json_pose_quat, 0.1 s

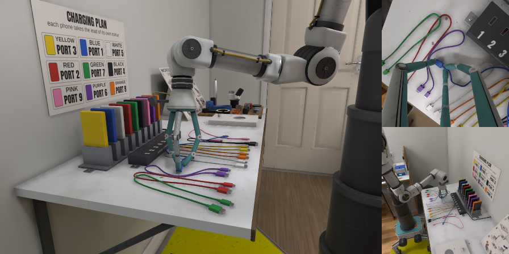R 441 -48 17, -2 17 -98, 13 -98 -18, 20, tips 0 -36 200, 6 3 200, -6 4 200. Base. Camera 214 562 286, 30 -92 -25, -95 -30 -2
{"arm": {"position": [0.441, -0.048, 0.017], "rotation": [0.088, -0.994, -0.067, 0.005], "gripper": 0.020, "thumb": [0.000, -0.036, 0.200], "index": [0.006, 0.003, 0.200], "middle": [-0.006, 0.004, 0.200]}, "base": [0.000, 0.000, 0.000]}

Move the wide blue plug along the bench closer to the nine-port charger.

{"arm": {"gripper": 0.017, "thumb": [0.000, -0.032, 0.200], "index": [0.006, 0.003, 0.199], "middle": [-0.005, 0.003, 0.200]}}
